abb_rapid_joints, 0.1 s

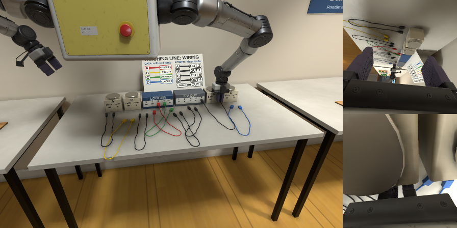R joints 60 64 -106 85 78 -46 17, 416 -478 781, 0 1 -100, 18 -98 -1, 12. L joints 37 111 -75 139 105 -38 -66, 221 384 1029, 8 -46 -88, 99 17 0, 94. Torso joints 431. Base. Camera -706 -210 1270, 88 2 -47, 2 -100 -2
T_ROB_R: MoveAbsJ [59.7,64.2,-106.2,84.6,78.2,-45.7,16.7], vmax, fine, tool0;
T_ROB_R: g_MoveTo 11.7;
T_ROB_L: MoveAbsJ [37.4,111.0,-75.0,139.5,104.8,-37.8,-66.4], vmax, fine, tool0;
T_ROB_L: g_MoveTo 94.0;
Set_torso [430.8];
Set_base [0.0,0.0,0.0];

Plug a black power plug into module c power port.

T_ROB_R: MoveAbsJ [59.4,64.4,-106.2,84.9,77.7,-45.3,17.0], vmax, fine, tool0;
T_ROB_R: g_MoveTo 0.0;
